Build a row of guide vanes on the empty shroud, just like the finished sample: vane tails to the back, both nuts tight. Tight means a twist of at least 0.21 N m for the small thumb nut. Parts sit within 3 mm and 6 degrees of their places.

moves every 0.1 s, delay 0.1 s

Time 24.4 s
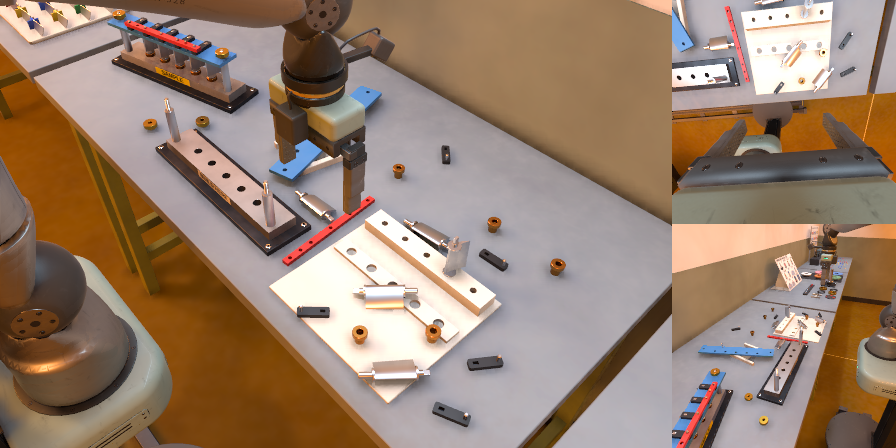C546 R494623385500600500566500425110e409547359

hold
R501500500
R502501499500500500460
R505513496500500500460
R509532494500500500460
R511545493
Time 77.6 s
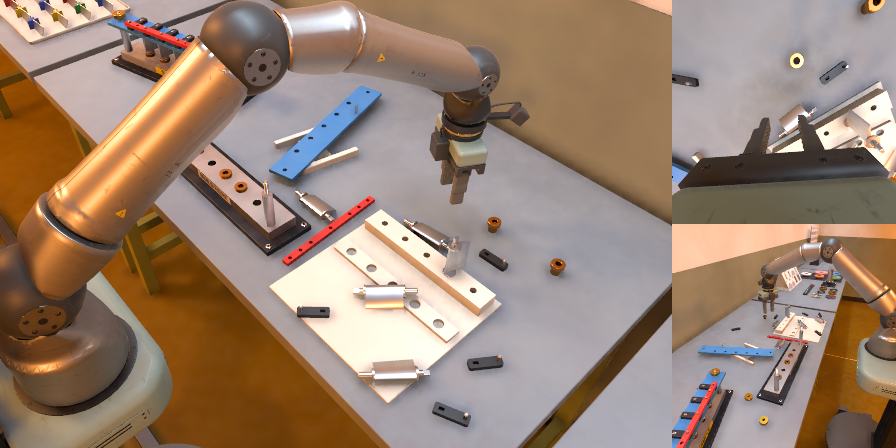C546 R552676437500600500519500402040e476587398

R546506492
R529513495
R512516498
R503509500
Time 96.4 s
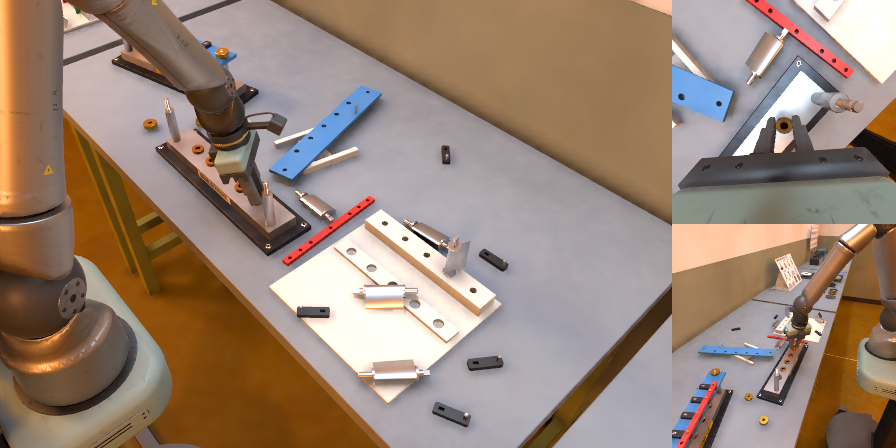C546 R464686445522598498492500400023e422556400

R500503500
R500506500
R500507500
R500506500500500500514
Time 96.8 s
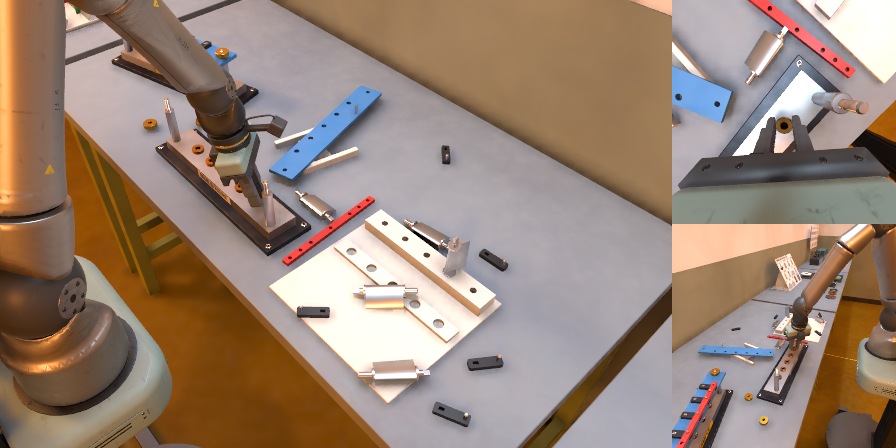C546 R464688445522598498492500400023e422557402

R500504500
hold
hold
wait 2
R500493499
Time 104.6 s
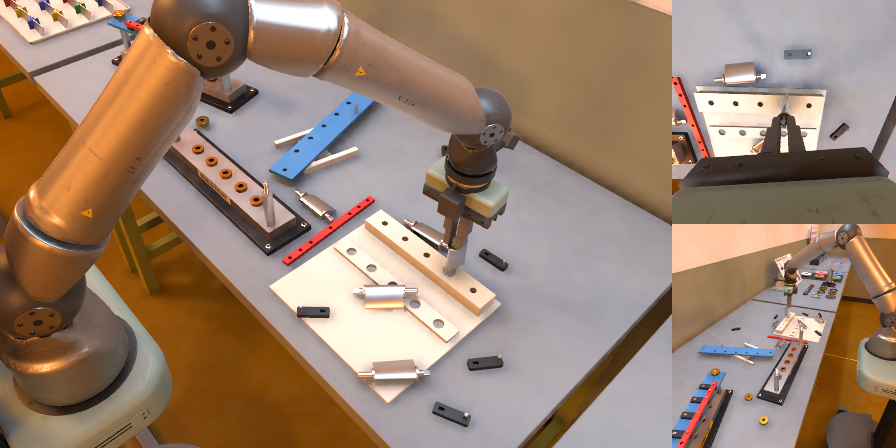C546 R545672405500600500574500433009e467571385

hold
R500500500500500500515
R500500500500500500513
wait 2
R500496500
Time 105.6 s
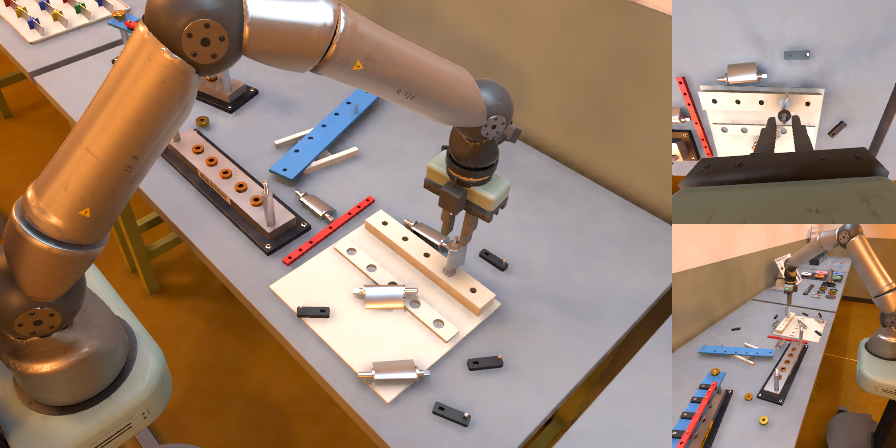C546 R545668405500600500574500433022e466570384

R500483500
R500488500
hold
hold
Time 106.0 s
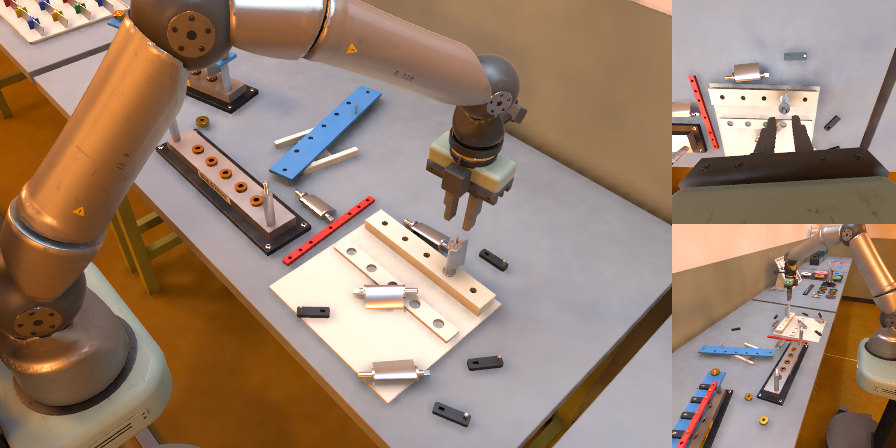C546 R545660405500600500574500433022e464568383

hold
hold
R500500500
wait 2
R500508500
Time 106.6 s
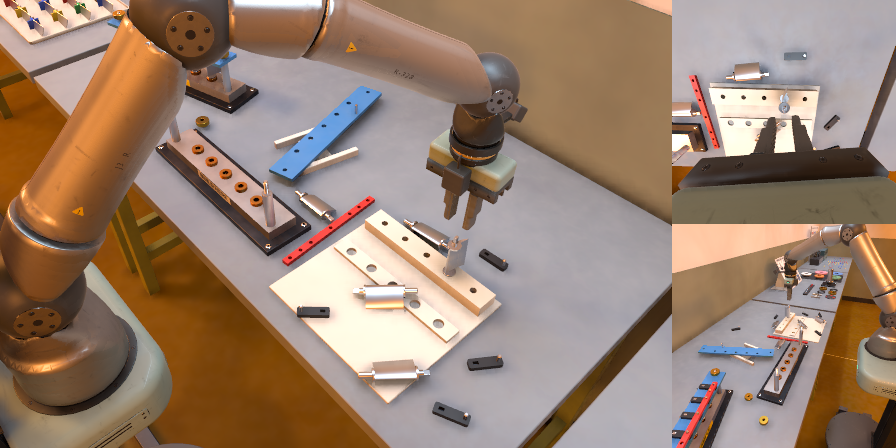C546 R545660405500600500574500433022e464568383

R500516500
R500520500
R500519500
R500516500
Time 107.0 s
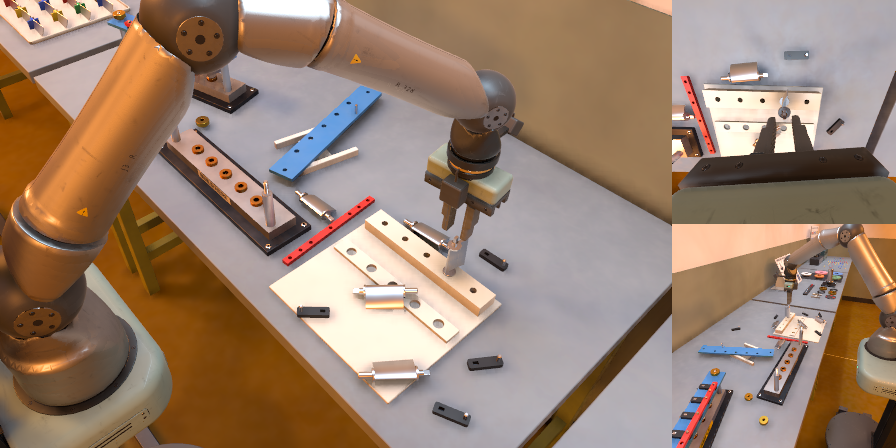C546 R545667405500600500574500433022e465569384

R500513500
R500507500
hold
hold
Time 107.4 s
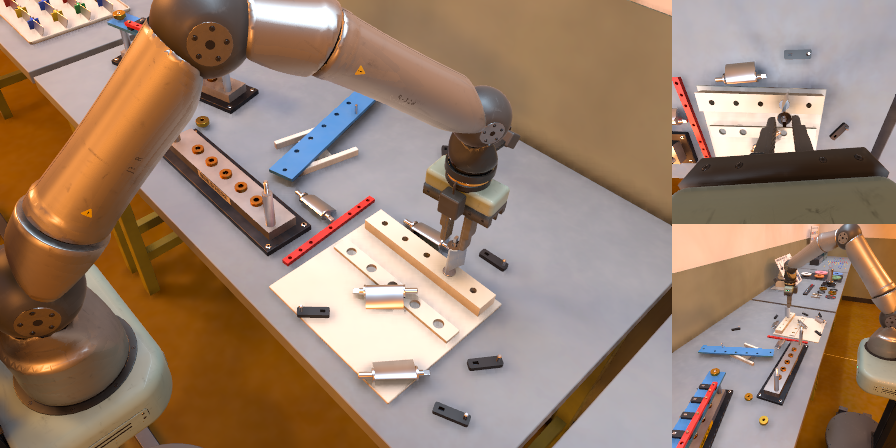C546 R545672405500600500574500433022e467571385

R500499500500500500478
hold
R500500500
hold
hold
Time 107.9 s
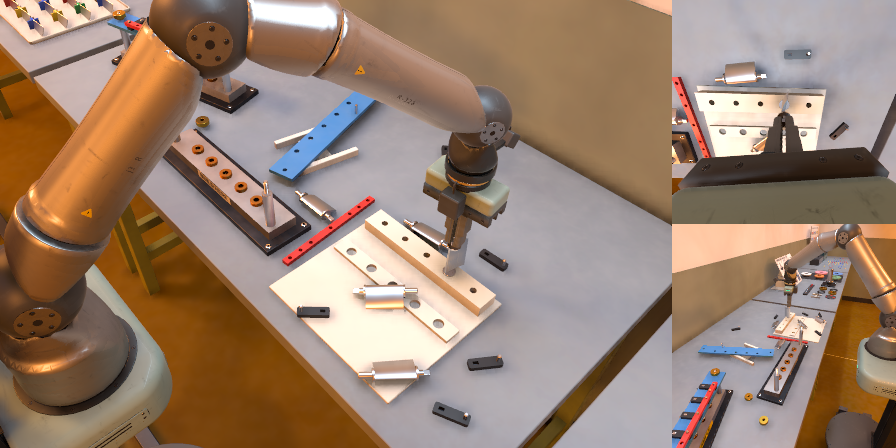C546 R545671405500600500574500433005e467571385

hold
R500493500
R500485500
R500482500
R500484500
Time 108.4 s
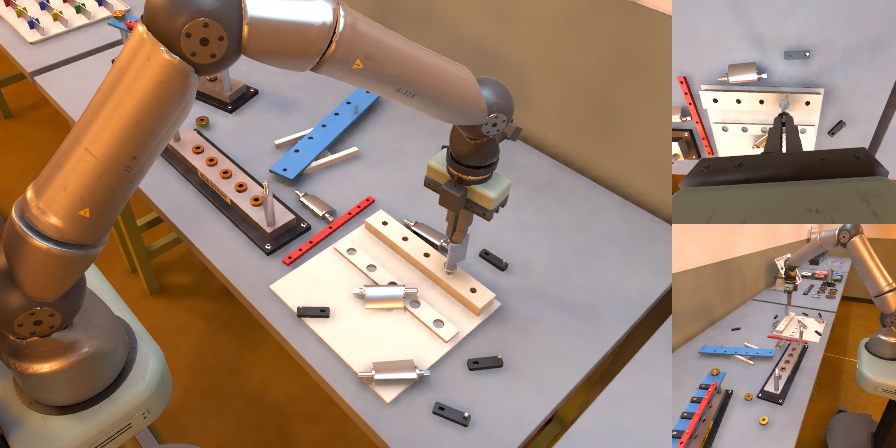C546 R545667405500600500574500433005e466570384

R500490500
hold
hold
hold
R498492501
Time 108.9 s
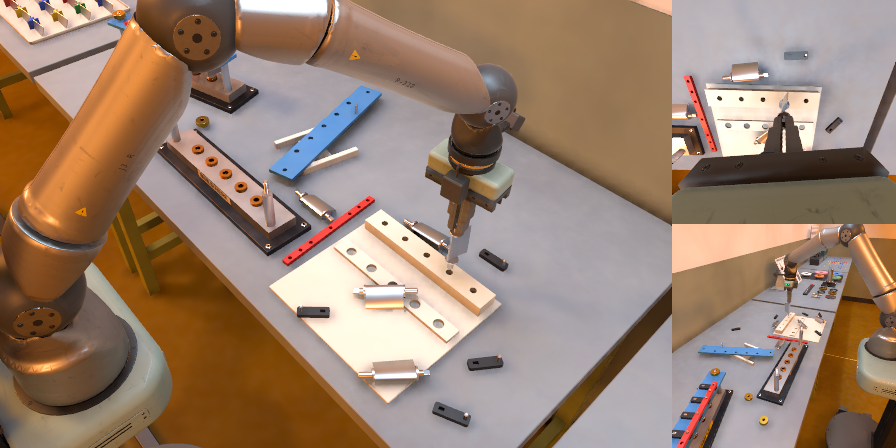C546 R545664405500600500574500433005e465569384

R494485503
R481484510500501500500
R467489518
R459493523500501500500
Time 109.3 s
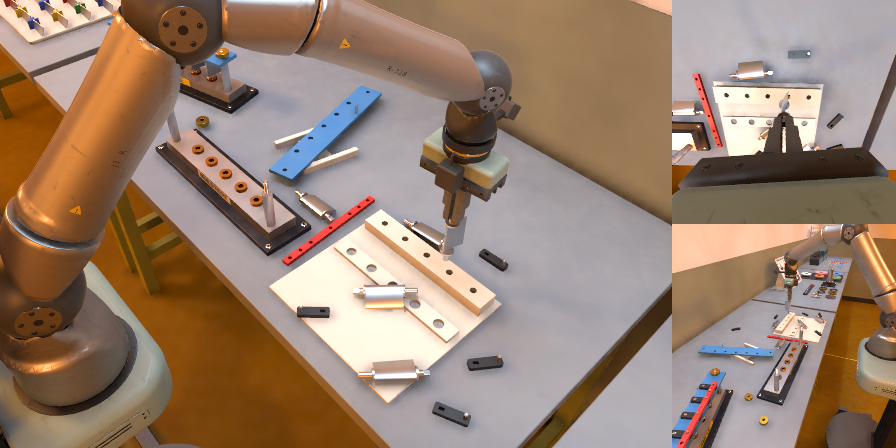C546 R539659408500600500574500432005e457564384

R455497525500502500500
R454498525500502500500
R454498525500502500500
R455499525
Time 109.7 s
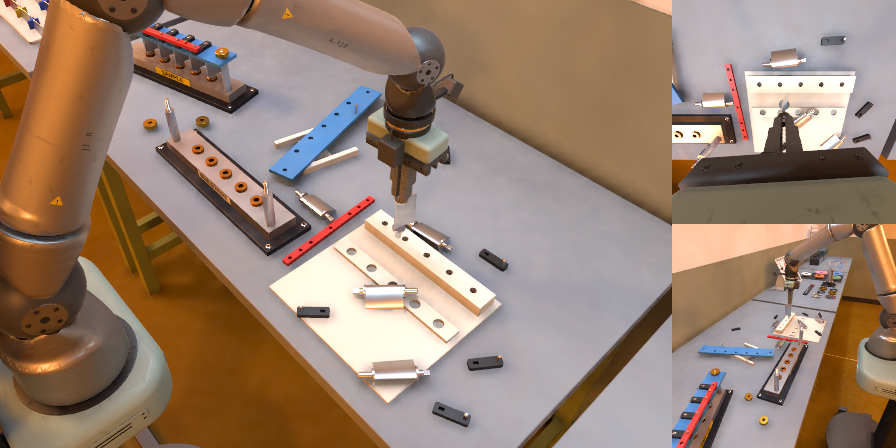C546 R521657417501600500572500431005e447558384

R455499526500501500500
R454498525500502500500
R454498525501502500500
R455499525501502501500
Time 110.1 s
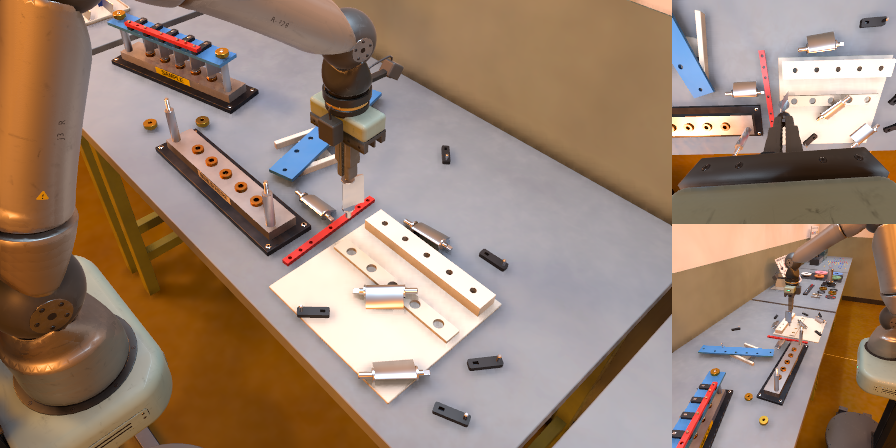C546 R498657430501600500570499429005e433553383

R455499525
R454499525500501500500
R454499525500502500500
R455498525
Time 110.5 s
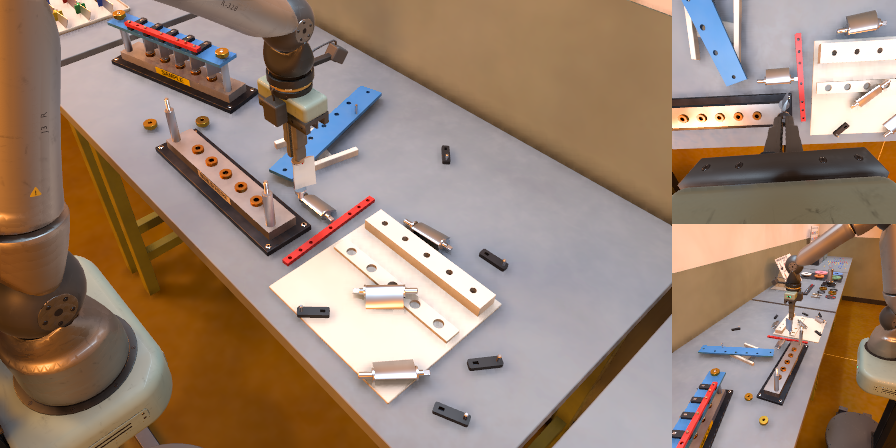C546 R480656440501600501569500427005e427551382

R456499525500502500500
R458503523
R463508520501501500500
R477512513
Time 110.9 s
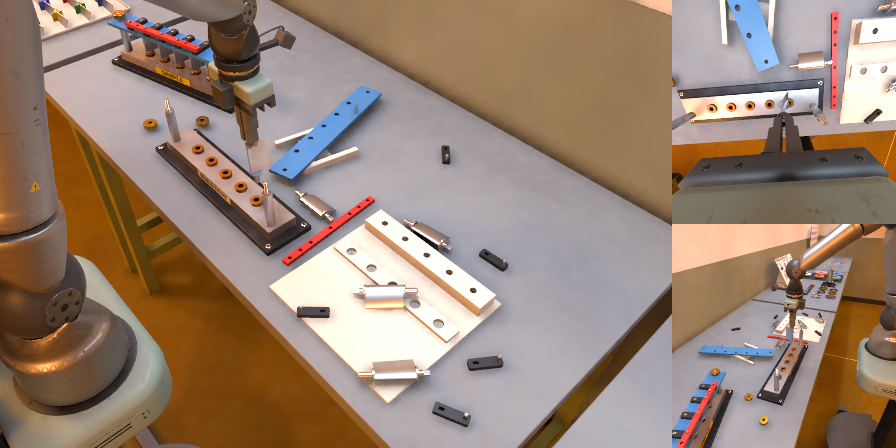C546 R461657451502600500566499425005e422550383

R491514506
R498510502500500501500
R499503500
hold
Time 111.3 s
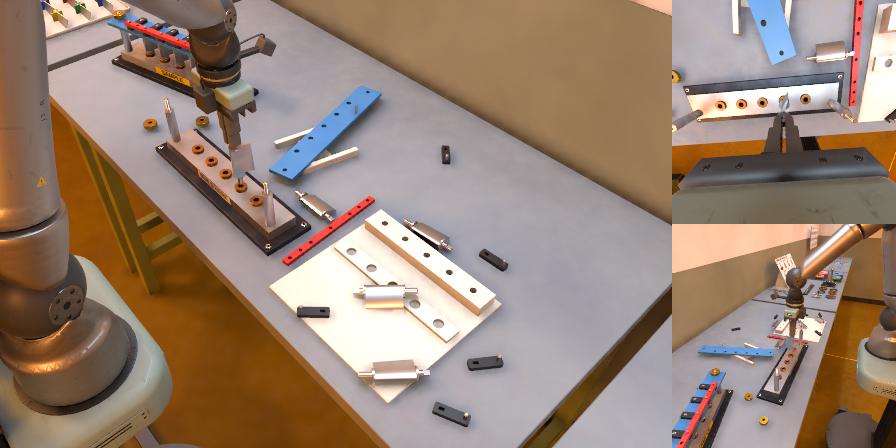C546 R454662455501600501566500425005e422551387

hold
hold
R500500500
R500501499
R500503499
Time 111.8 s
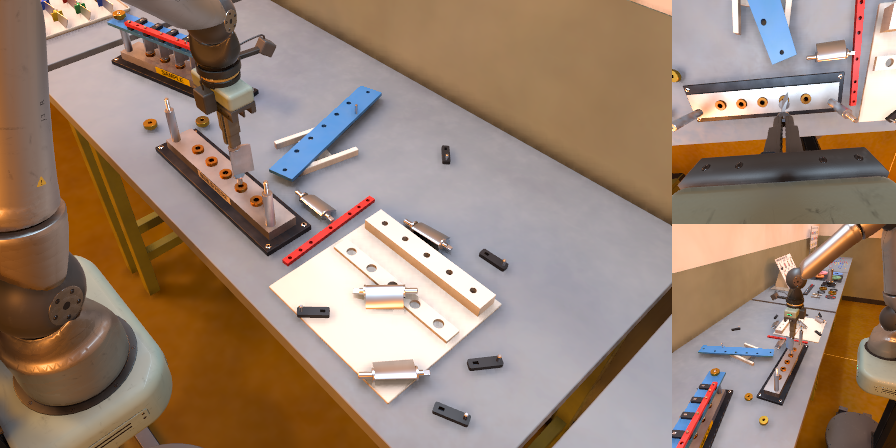C546 R454662454501600501566500425005e422551387

R500503500
R500504500
R500504500
hold
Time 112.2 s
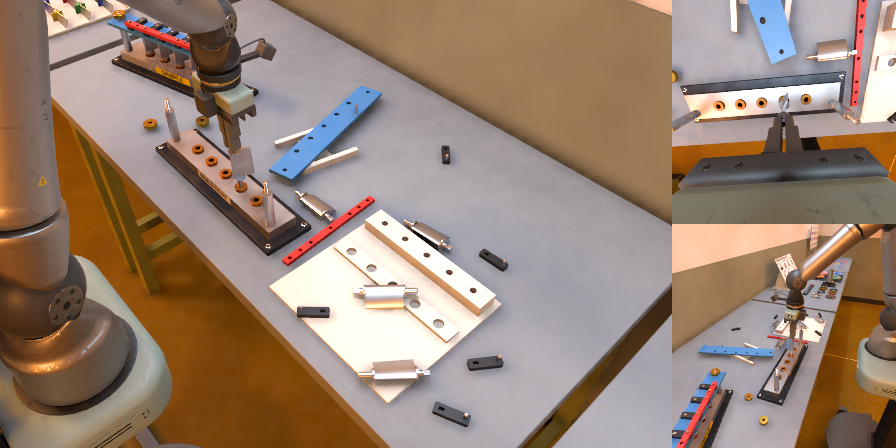C546 R454664454501600501566500425005e422552387

hold
hold
R501504500
R502508500
R502510500
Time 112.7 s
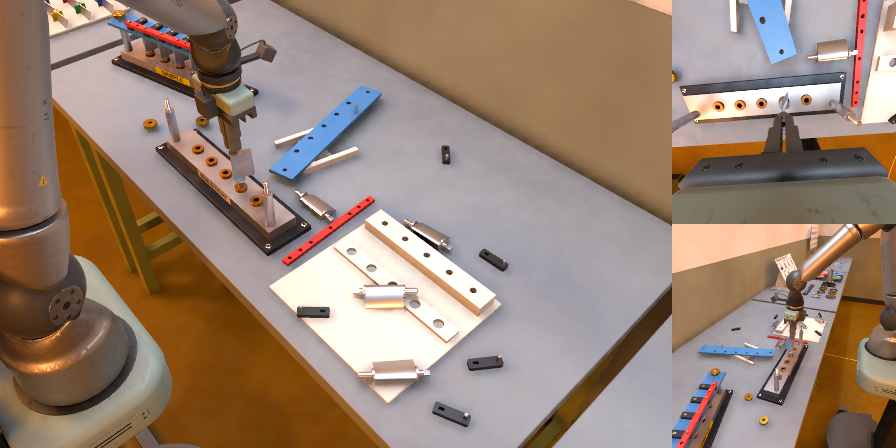C546 R454665454501600501566500425005e423552388

R502509499500501499518
R501505499
R501501500500500500500
hold
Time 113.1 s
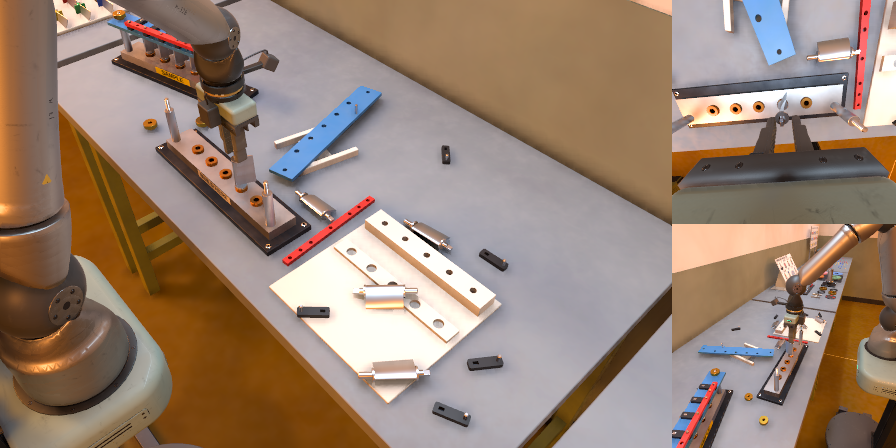C546 R455668454501600501566500424023e424553390

hold
hold
R499492500
R500482500
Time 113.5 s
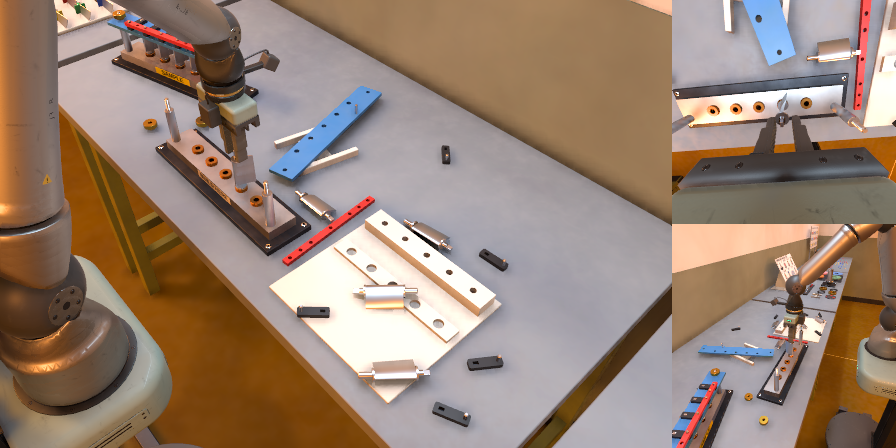C546 R455668454501600501566500425023e424553390

R502473496
R507469491500502500503
R518477478500505500500
R528491466500507500500
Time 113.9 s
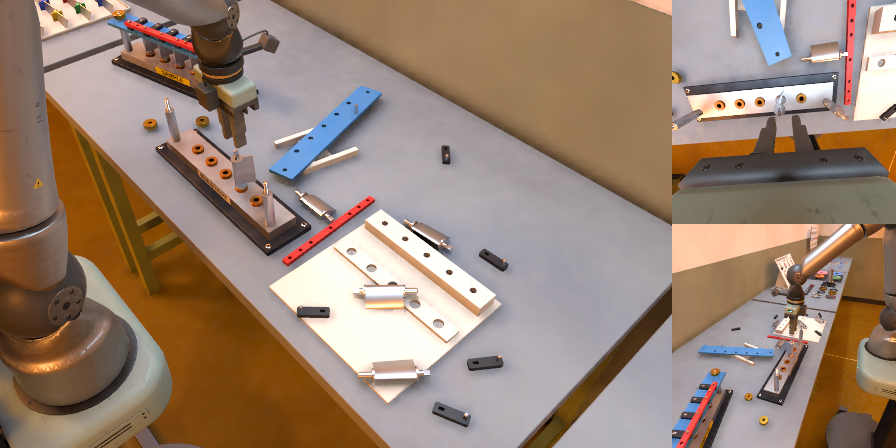C546 R456658452501600501565500424023e421550383

R533502460500508500495
R533508458499509501500
R533510458499509501500
R534510459500509500500
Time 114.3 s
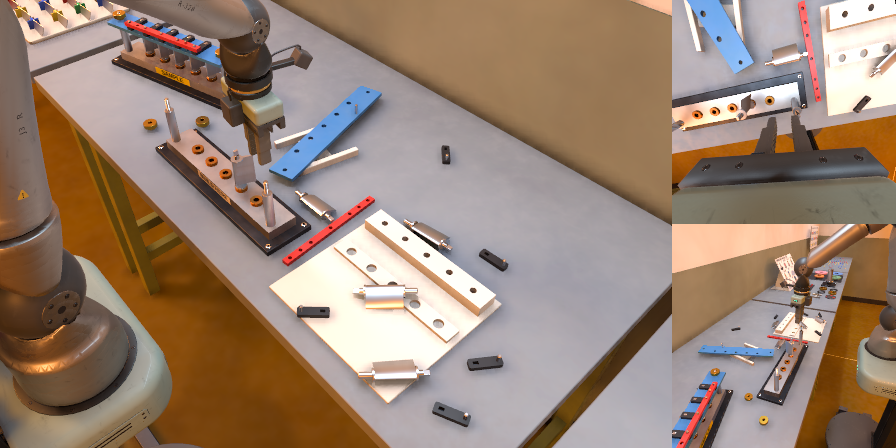C546 R470657436501600501555501416021e421549377

R533510458500509499500
R533510458499509500500
R533510458499509500500
R534510459500508500500
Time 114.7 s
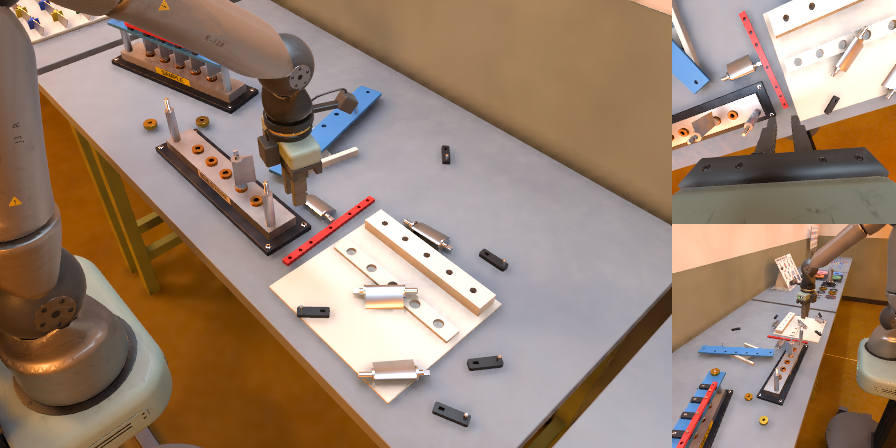C546 R485661417500600501543501410021e425549375

R534510458500508500500
R534510459499509500500
R533510459499509500500
R533510458500509499500
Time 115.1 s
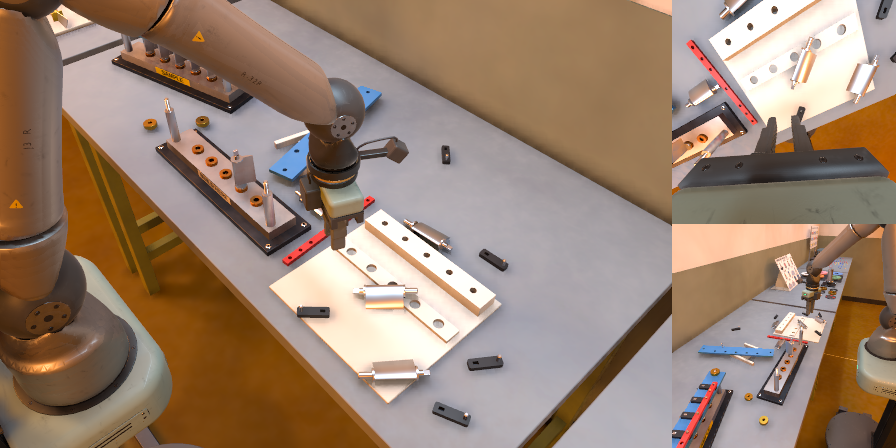C546 R500666398500600501530501405021e433551375

R534510458500509499500
R533510458499509500500
R533511459499508500500e529513501
R533511458500508500500e530515499
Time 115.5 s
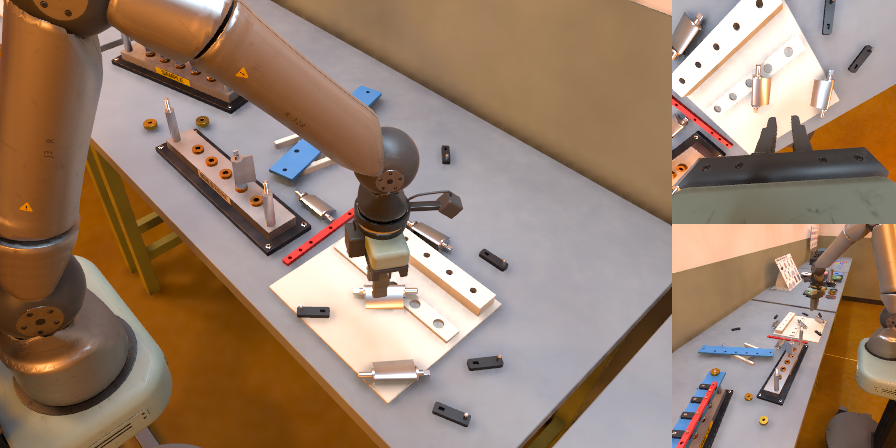C546 R515671379500600500517500401021e445555375

R532513460500508500500
R528516465500508500500
R518518478500505499500
R508518491
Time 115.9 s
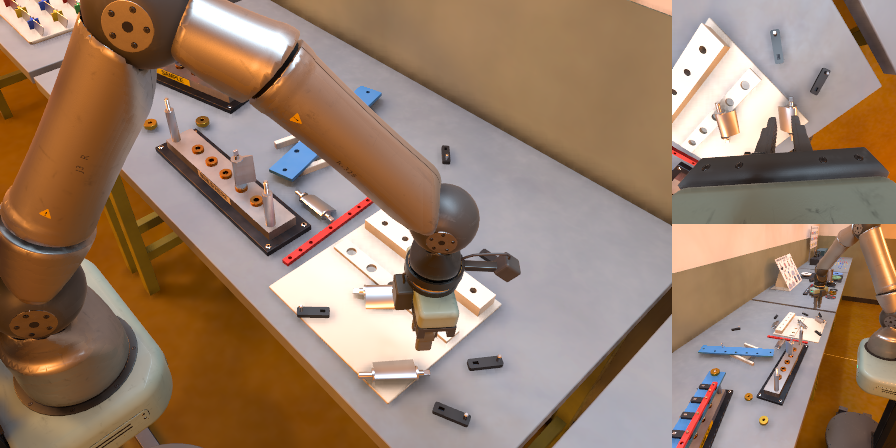C546 R529677362499600500504500400021e459562373

R502511498
hold
hold
hold
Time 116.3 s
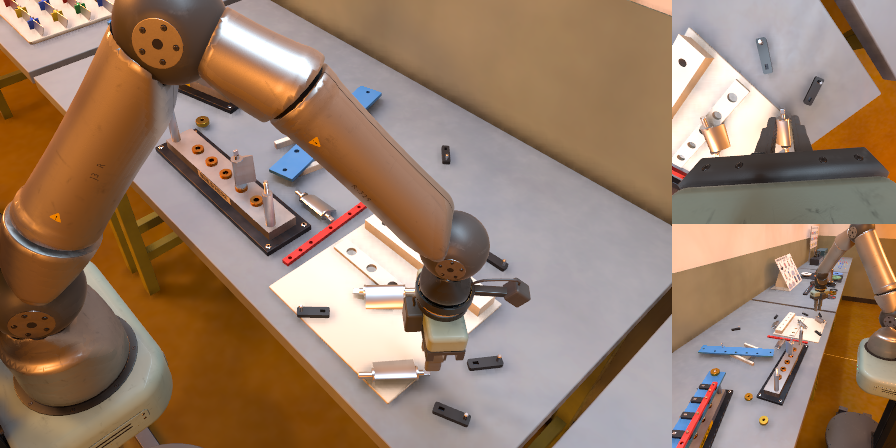C546 R531682359500600500503500400021e463565373

hold
R500508501
R499517501
R500521501
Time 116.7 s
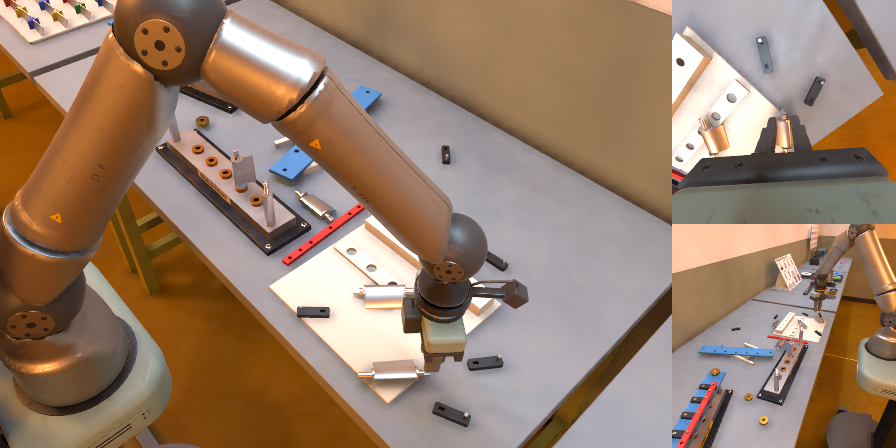C546 R531684360500600500503500400021e464565373

R499521500500501500500
R499518500
R500513500
R500506500
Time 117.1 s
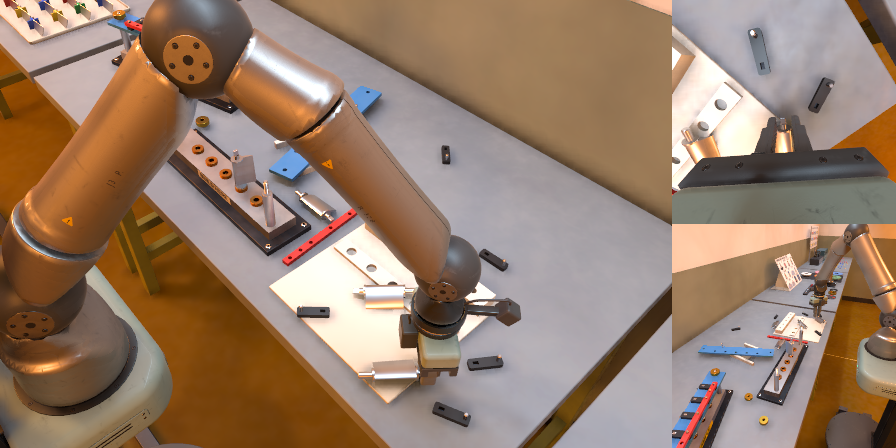C546 R531693360500600500502500400021e468569373

R500502500
hold
R500500500500500500480
hold
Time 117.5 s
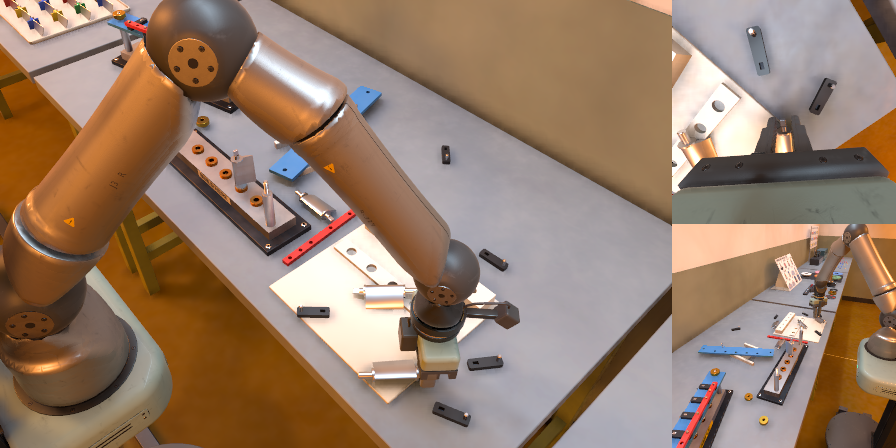C546 R531694360500600500502500400018e469570373

hold
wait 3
R499491500500500500509
R498481500
R494475500
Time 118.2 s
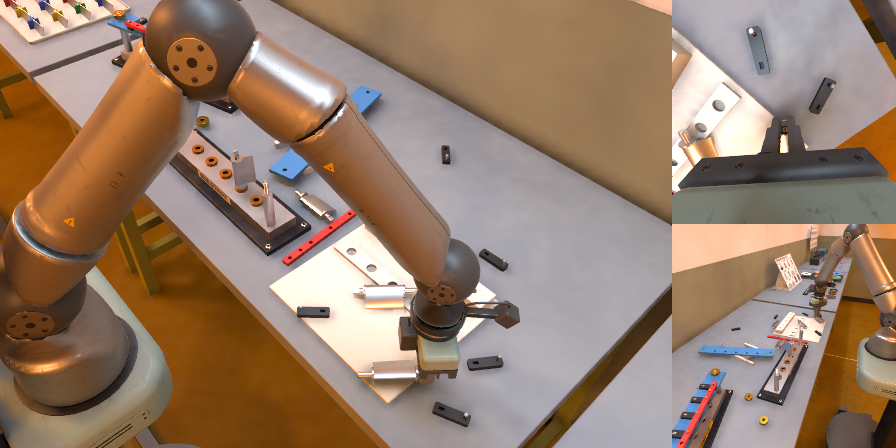C546 R531691360500600500502500400010e467568373

R490473500
R486473500
R482475500
R478478499
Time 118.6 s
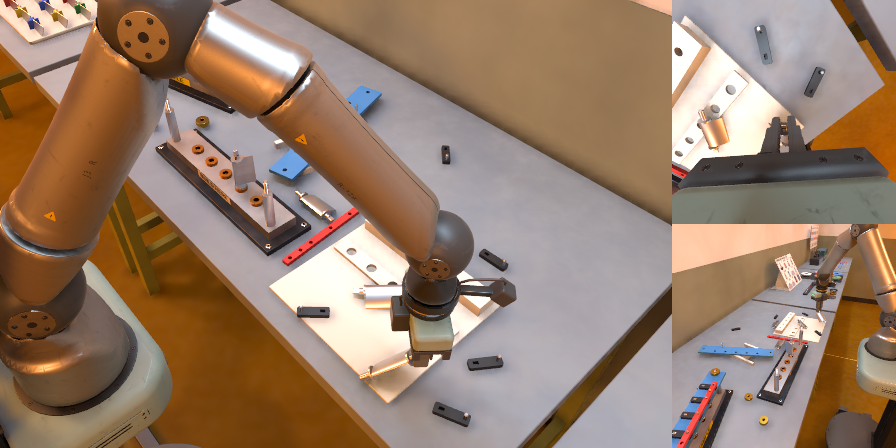C546 R527681360501600500502500400010e459562372

R476481499
R475484500
R476486500
R484483499
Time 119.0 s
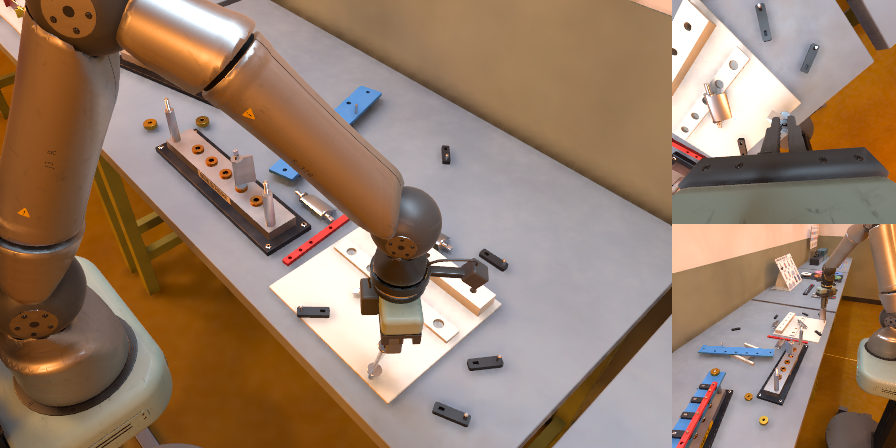C546 R516672360501600500502500400010e447555370

R494482500
R500489500
hold
R500499500
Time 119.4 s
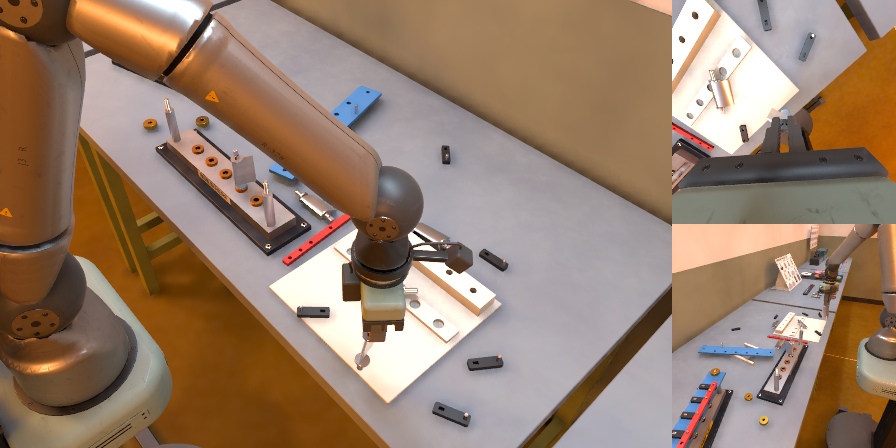C546 R512666359500600500502500400010e440552368

hold
R500498501500500500490
R500492502
R497484505500501500500
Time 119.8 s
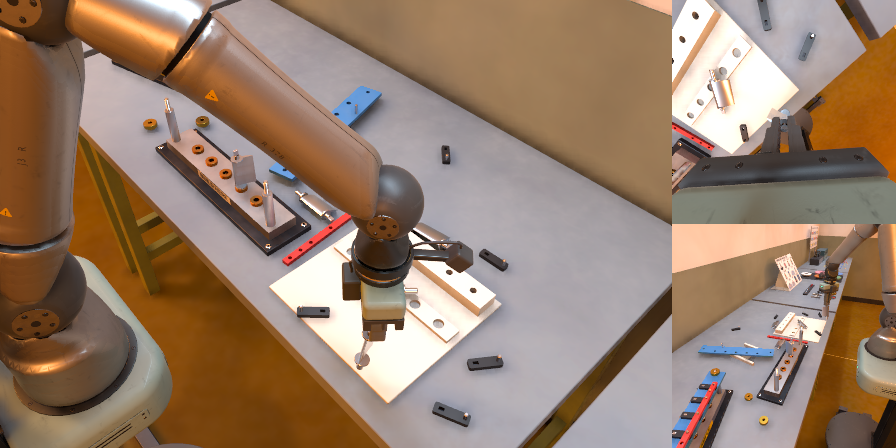C546 R512665359500600500502500400010e440552368

R489479518499504499500
R482479532499507499500
R478482540499509499500
R477485542500509498500
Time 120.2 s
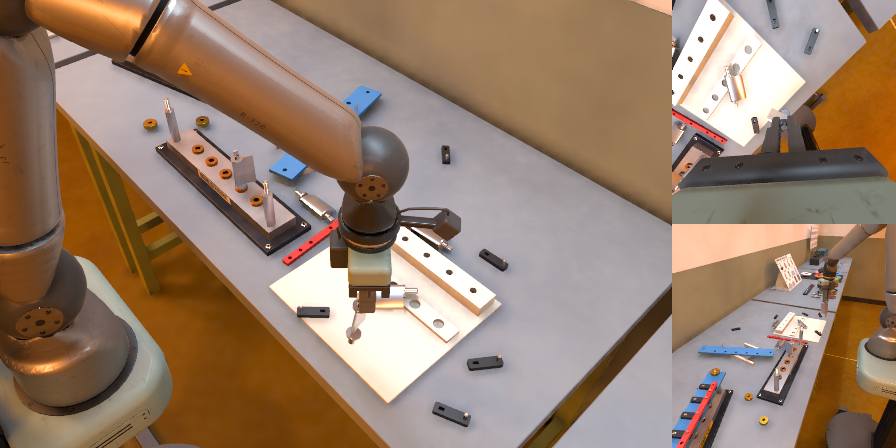C546 R507657368501600499496499400009e430550367

R476485543500509498500
R475485544499510499500
R475486544499510499500
R476486544500510498500
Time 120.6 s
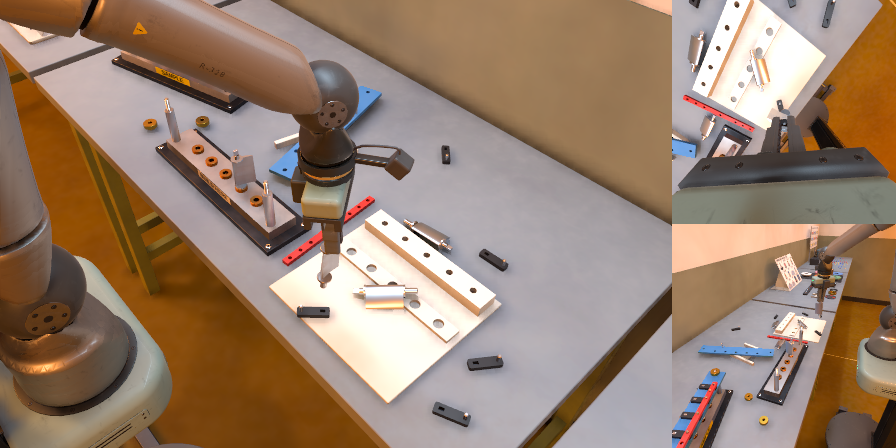C546 R497650387504600497481498402009e419547364

R476485543500510498500
R476485544500510498500
R476486544500510498500
R475486543500510498500
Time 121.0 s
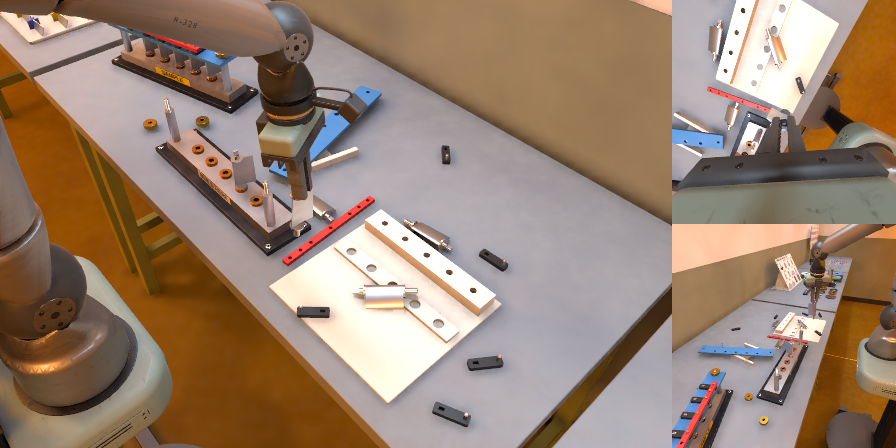C546 R486644406507600495466498406009e414547363

R476486544500509498500
R476487544500509498500
R476492544500510498500
R476501543500510498500
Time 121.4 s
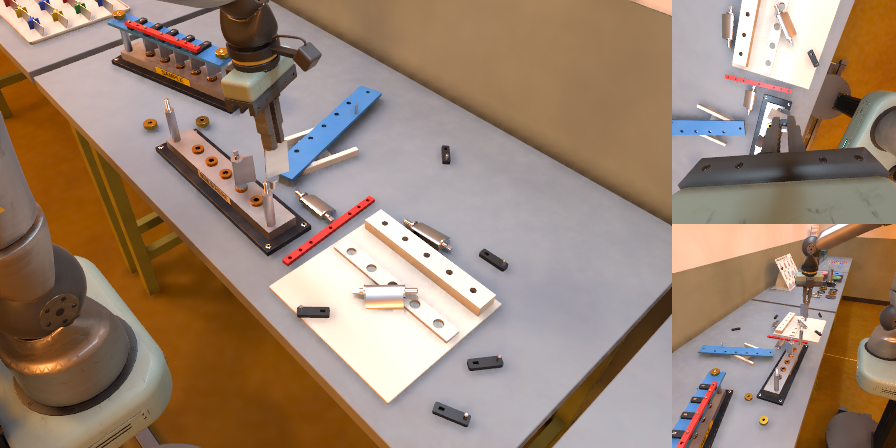C546 R475638426510599493453499412009e414547366

R480518537500508498500
R484533528500506499500
R490544517501504500500
R496547507
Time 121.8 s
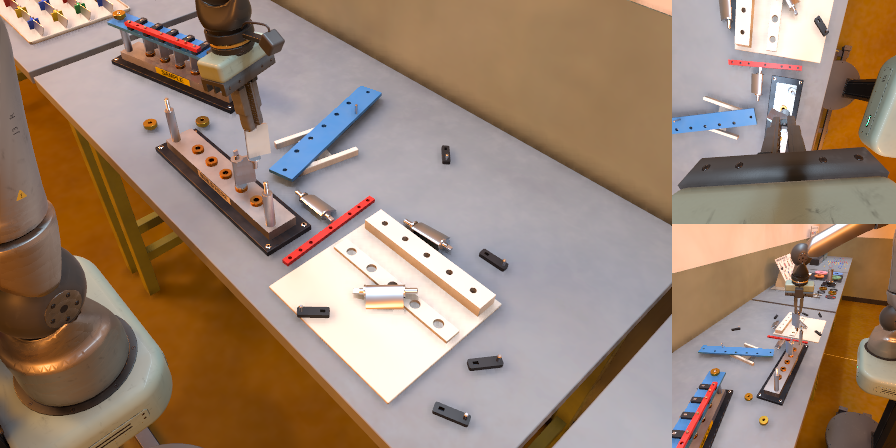C546 R466645442512599491442500419009e418549376

R499538501
R500526500
R500513499
hold
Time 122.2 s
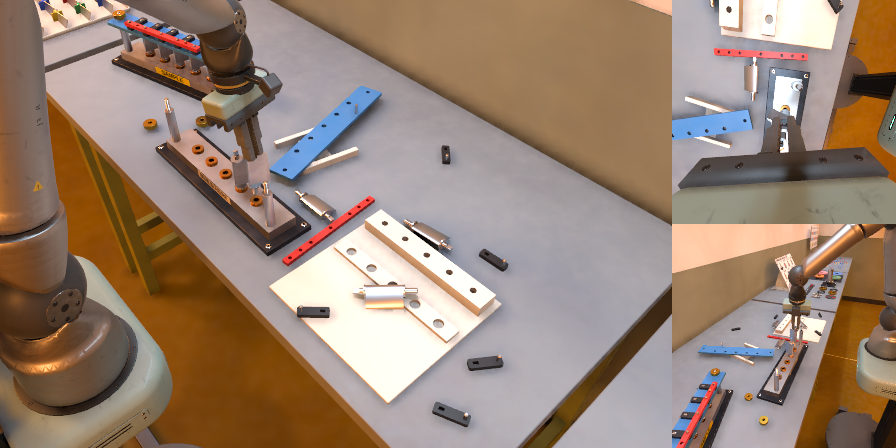C546 R465662444511599492441500419009e423551384

hold
hold
hold
R499501500499501499500
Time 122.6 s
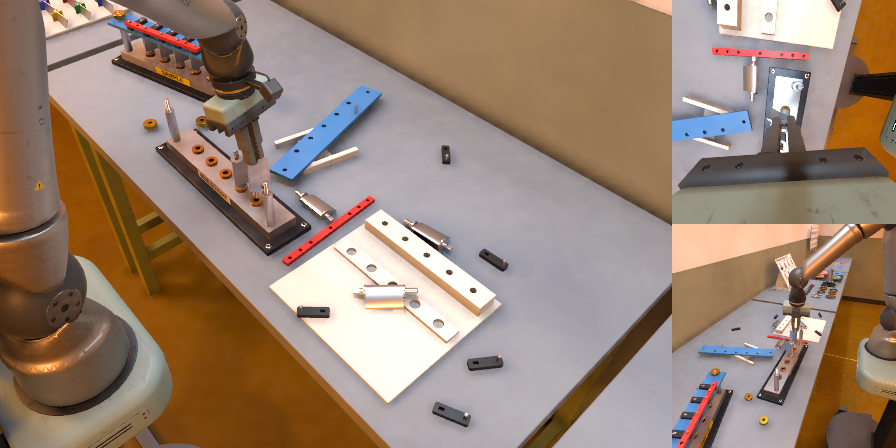C546 R465663444511599492441500419009e423551385

R499503501
R499504501500501499500
R500503500
R500503500
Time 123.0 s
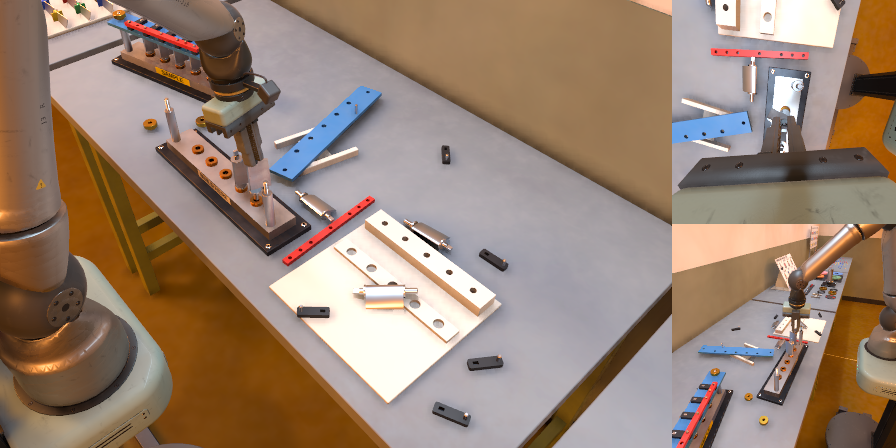C546 R464664444513599491440501420009e423551386

R500504500
hold
hold
R500500500
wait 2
R501504500
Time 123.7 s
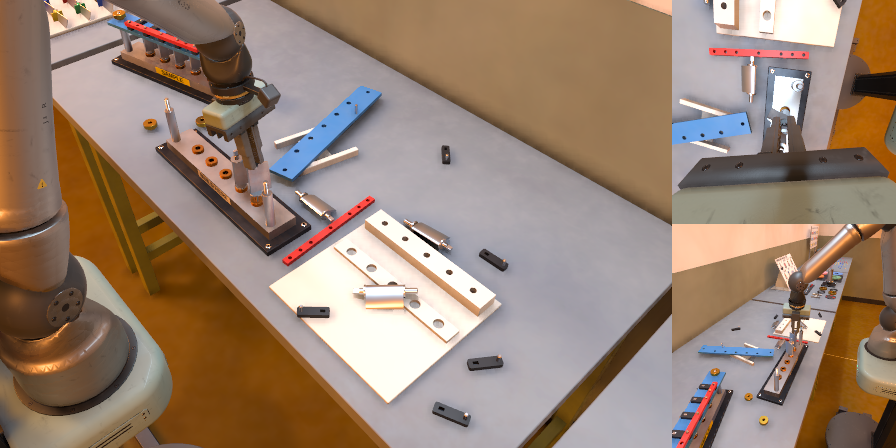C546 R464665444513599491440501420009e423552386

R502508500
R502509500
R502508499500500500514
R501505499500500500513
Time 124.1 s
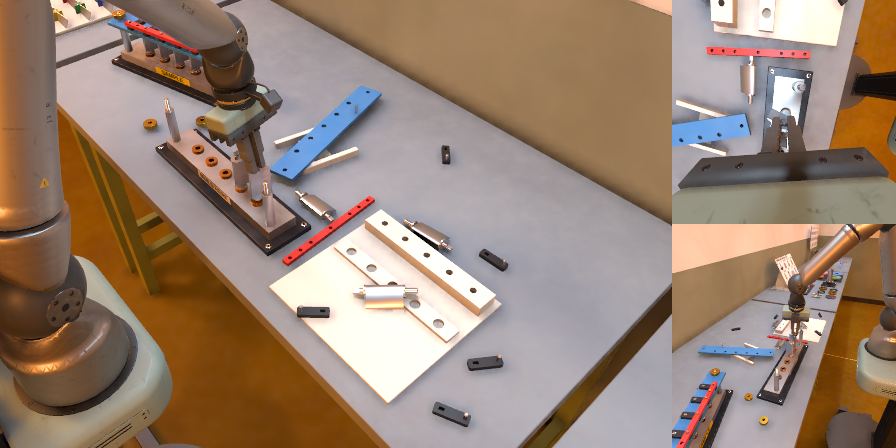C546 R465669444512599491440501420009e425553389

hold
hold
hold
hold
R500492501
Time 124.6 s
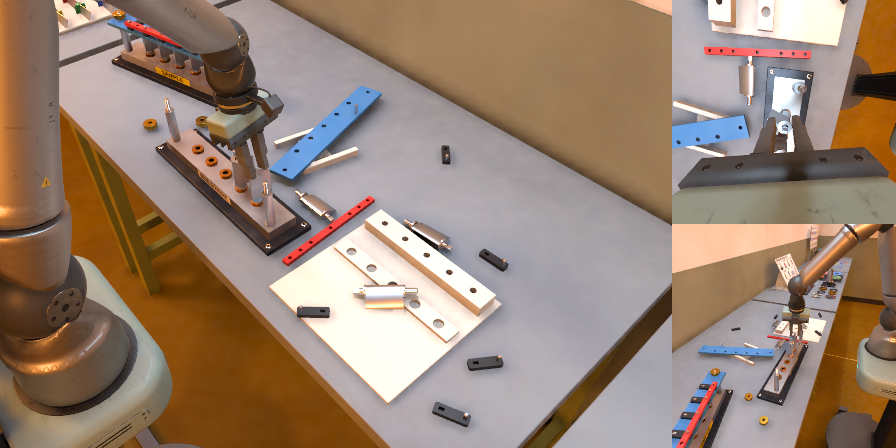C546 R465670444512599491440501420022e425553389

R501483500
R507477498
R517478495500500501503
R532490492501501502500
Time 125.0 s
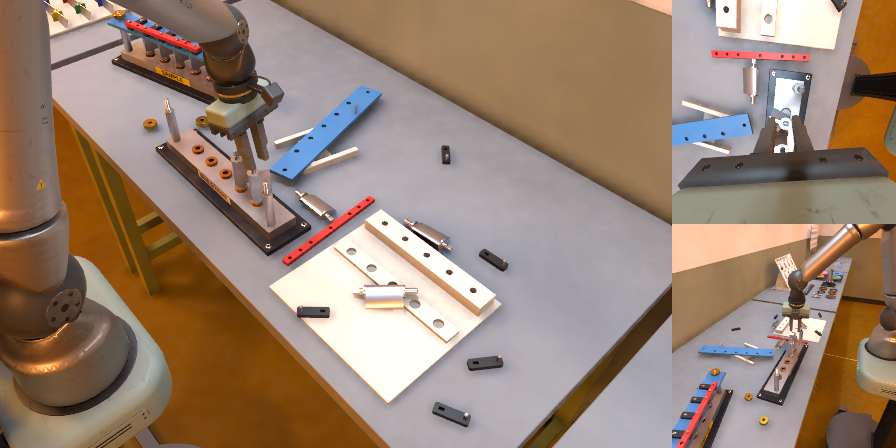C546 R466663444513599491440501420022e423551385

R545504488502502502495
R551511486502501502500
R551512486501501502500
R551512486501501501500
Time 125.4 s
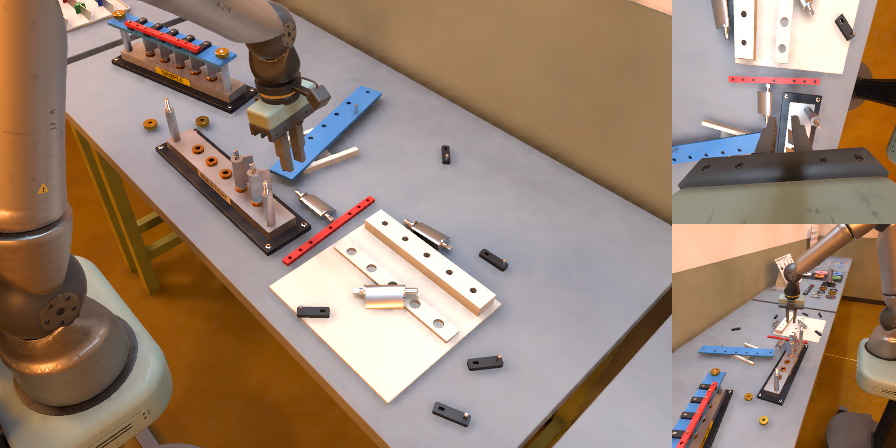C546 R484663439509599494438501421020e430553386

R551512486502501501500
R550511486502502502500
R550511486502502502500
R551511487502501502500
